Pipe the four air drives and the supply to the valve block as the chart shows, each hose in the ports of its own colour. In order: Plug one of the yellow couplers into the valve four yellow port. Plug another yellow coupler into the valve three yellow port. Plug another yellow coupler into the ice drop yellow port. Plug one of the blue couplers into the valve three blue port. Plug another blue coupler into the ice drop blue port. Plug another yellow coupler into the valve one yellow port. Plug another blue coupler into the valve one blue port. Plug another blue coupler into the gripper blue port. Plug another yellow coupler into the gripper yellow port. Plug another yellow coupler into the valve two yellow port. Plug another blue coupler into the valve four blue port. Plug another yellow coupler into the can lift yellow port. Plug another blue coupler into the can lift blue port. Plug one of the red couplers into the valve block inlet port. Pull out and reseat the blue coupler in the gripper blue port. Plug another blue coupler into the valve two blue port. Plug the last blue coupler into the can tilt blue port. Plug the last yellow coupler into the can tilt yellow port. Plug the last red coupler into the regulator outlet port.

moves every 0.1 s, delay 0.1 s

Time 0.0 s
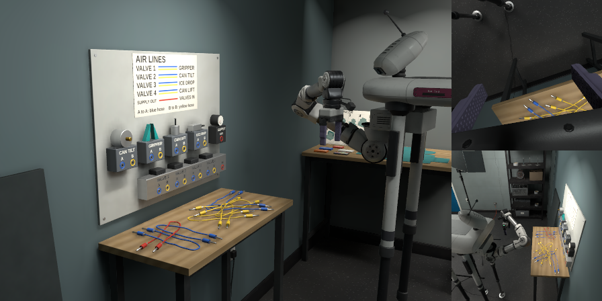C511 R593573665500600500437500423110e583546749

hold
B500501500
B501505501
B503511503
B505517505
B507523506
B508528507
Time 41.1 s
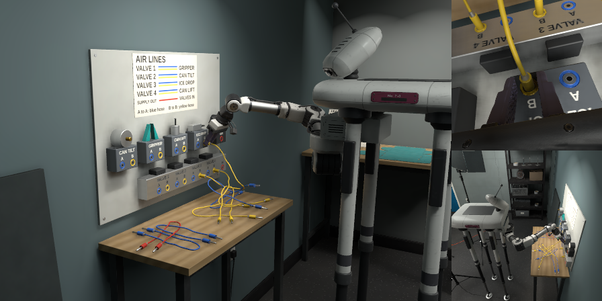C511 R474589756450581530448500414027e592559743

R510487494
R521477487
R530471481500500500504e522498498
R534472480e525500498
R532479482500499500510
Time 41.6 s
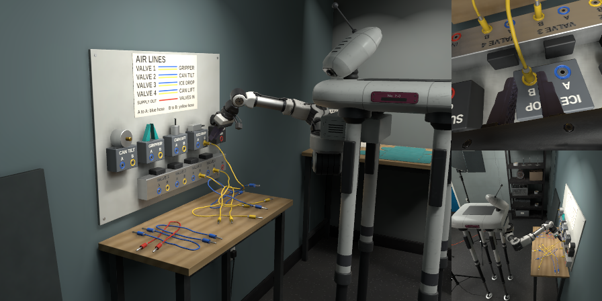C511 R481582751450581531448500414027e598557742

R524488484499495499500
R517494485499488499507
R517499483499479498500
R521501479499473498500e520526504
R525500476499469498500e518527503
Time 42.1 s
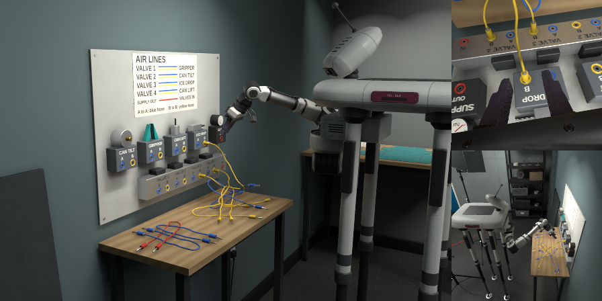C511 R493575742447582522462500407039e608561742

R525500474499467498500e514527503
R525500474500466497500e508527504
R525501474500467497500e502524504
R526500474500467497500e499522504
R526500473500466497500e498518503
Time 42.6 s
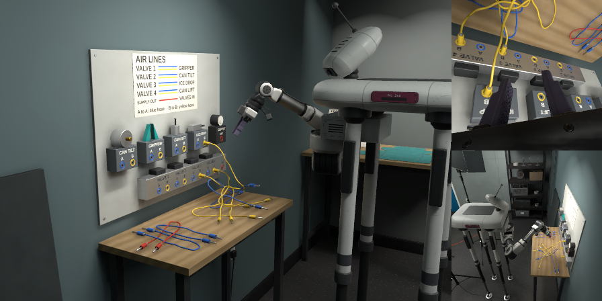C511 R506575730446584492516501401039e614574744

R525500473500466497500
R525501474501467497500
R525500474501467498500
R526501474501466498500e493503502
R526500474501466498500e501490499
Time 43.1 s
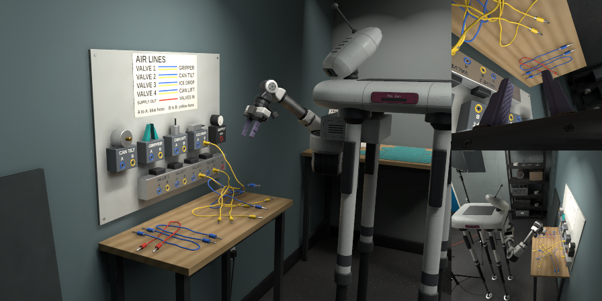C511 R519575717461586466567501426039e611583745

R525501474501467498500e505481497
R524503475502467498500e499488499
R522505477502467498500e497487499
R519509481502467499500e496487499
R516513485502467499500e496486499
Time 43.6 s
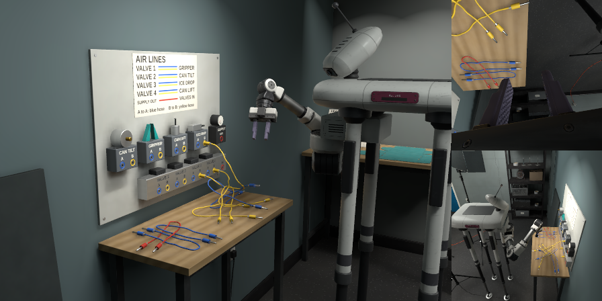C511 R531577704487588454597501474039e611577745

R512519488502467499500e495486499
R508525492502467499500e496483498
R505529495501467500500e496481497
R502532498501467501500e494478496
R501535499501467501500e491480497
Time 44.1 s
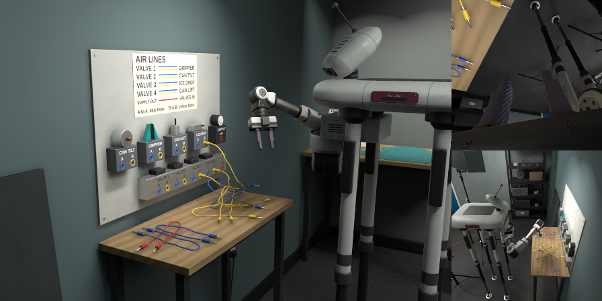C511 R536587699514589457595500531039e609569744

R500536500502467501500e486483498
R500536500502467501500e482489500
R500536500502467502500e483490500
R500536500501467502500e482497502
R500536501501468502500e483494500
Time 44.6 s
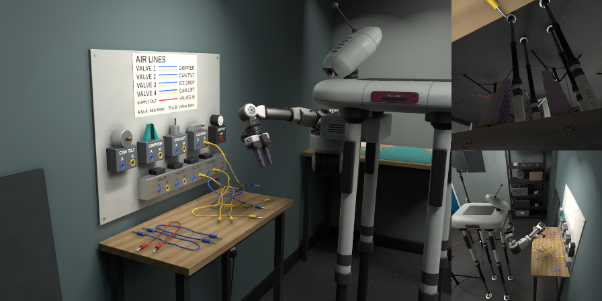C511 R536605698533591474563500577039e602562743

R499537500501468502500e482503503
R500540500501468503500e482510504
R500547500500470503500e483509503
R499553502500474502500e484510503
R498549509500484501500e490515504
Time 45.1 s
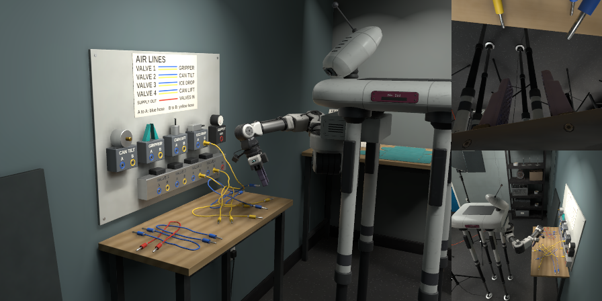C511 R536625698538592495513500599039e593564745

R495539518e499520505
R491523534500499501500e507514503
R488511545e510508501
R487503551e510502500
R488501549e507502500
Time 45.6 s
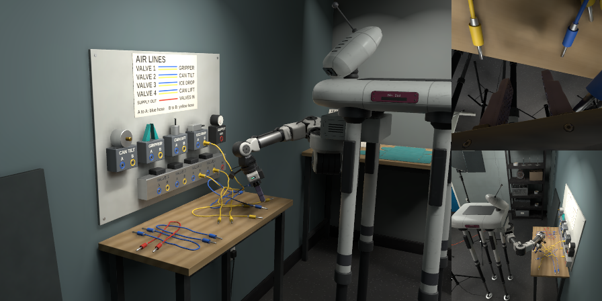C511 R533642711537593501498500600039e592571746

R491499539e503501500
R494499526e501501500
R497499513e501499500
hold
hold
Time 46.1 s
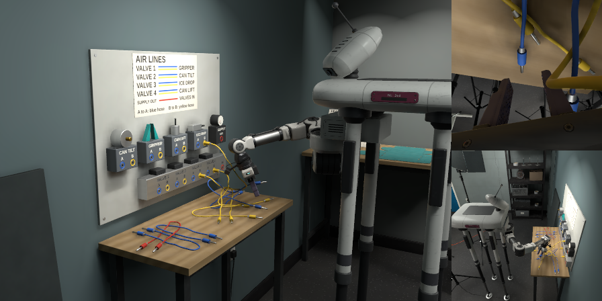C511 R529642728537593501498500600039e594571746

hold
R501505499
R503511498
R505520496500499500500
R506525496500498500500
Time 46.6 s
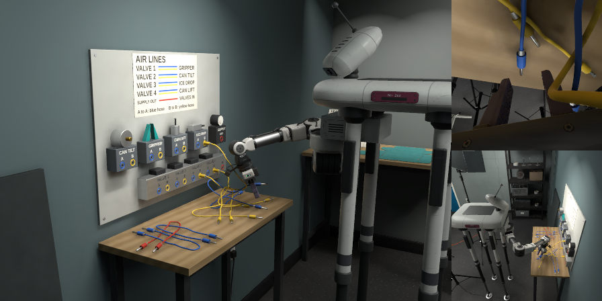C511 R530645727537593501498499600039e594572747

R504527496
R501524498e495511501
R498520499e494508501
R498515500
R499508500
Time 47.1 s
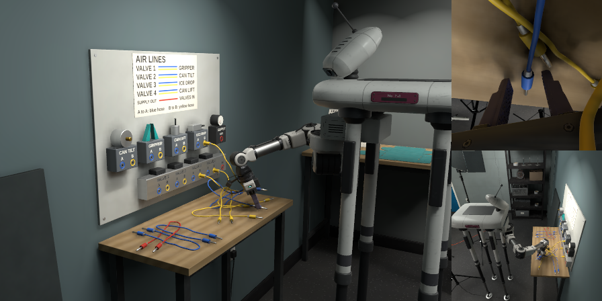C511 R531657726537593502497499600039e593578748

hold
hold
hold
hold
hold
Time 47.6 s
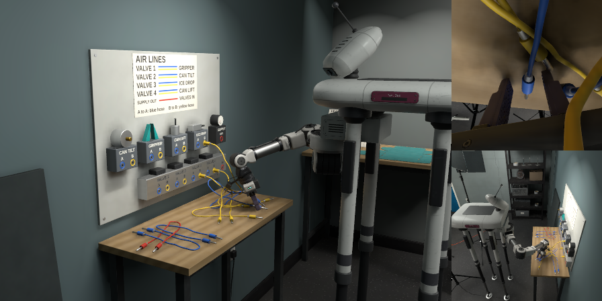C511 R531658726537593502497500600039e593579748

hold
hold
R499500500
R499498501500500500461
hold
hold
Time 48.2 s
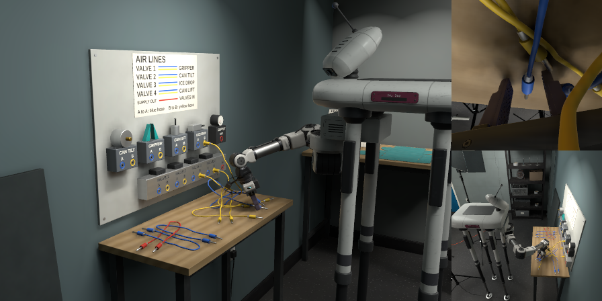C511 R531657726537593501497500600039e593579748

hold
hold
hold
hold
hold
hold
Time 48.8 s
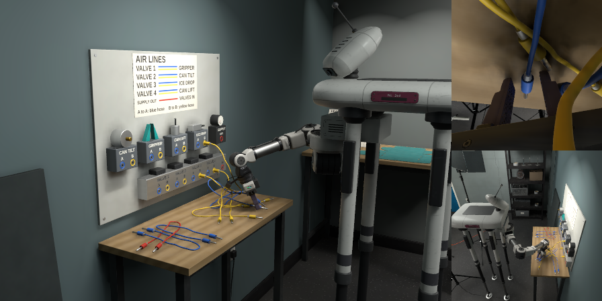C511 R531657726537593501497500600027e593579748

hold
hold
hold
hold
hold
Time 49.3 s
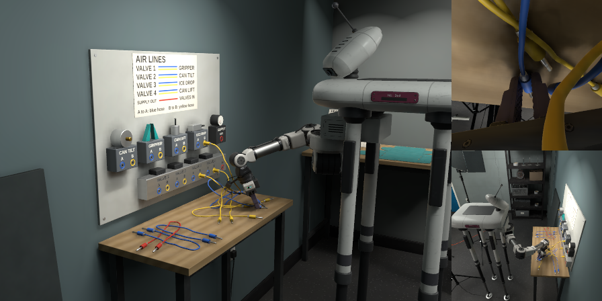C511 R531657726537593501497500600014e593579748

hold
hold
R500493497
R502487492
R506486477
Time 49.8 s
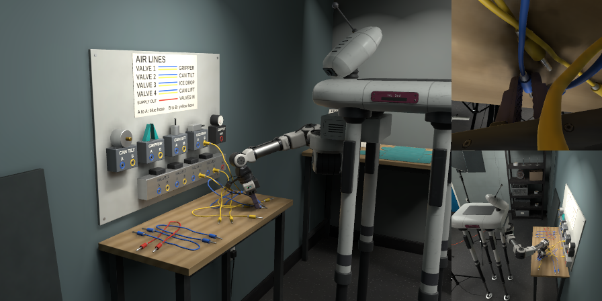C511 R531656726537593501497500600014e593579748

R510489461e497493499
R513493447e490495499
R514495442e486499500
R512490451e488497500
R508483466
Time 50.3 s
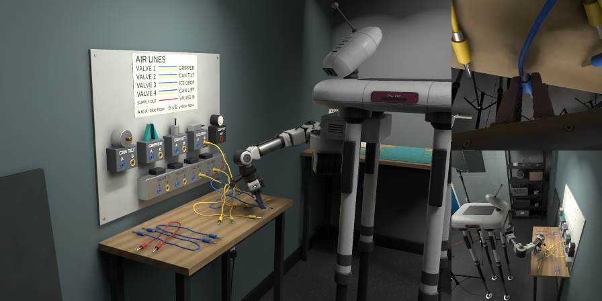C511 R535651706537593502497499600014e591576747

R502480485500506500500
R496481497500512499500
R490487505499521499500
R487493507499527499500e507499500
R485498508500531499500e506499500
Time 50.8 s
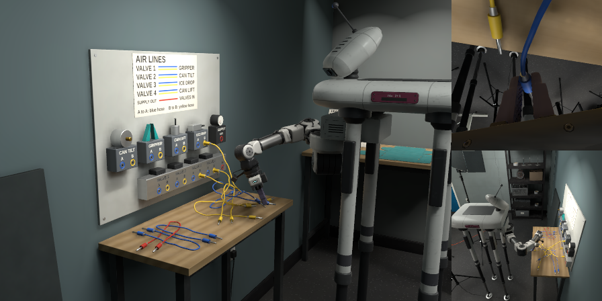C511 R536643698538593496512500599014e589573747

R484499508500532499500e507499500
R483500508500533499500e507501500
R484500508499533499500e510502500
R485500506499532499500e510502500
R486500504499532499500e512503500
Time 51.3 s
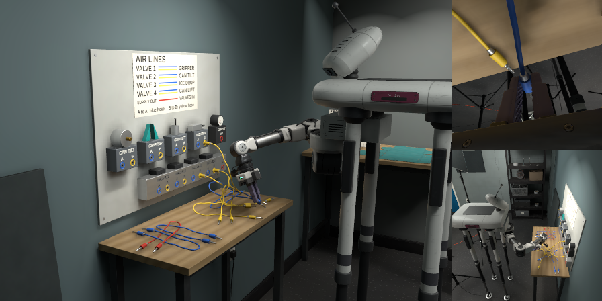C511 R528642702531592475563500578014e593573747

R486500500499532499500e511500499
R487501498499533500500e512499498
R487500494499532500500e514497498
R489500491499532500500e516498498
R490500488499532500500e518497498
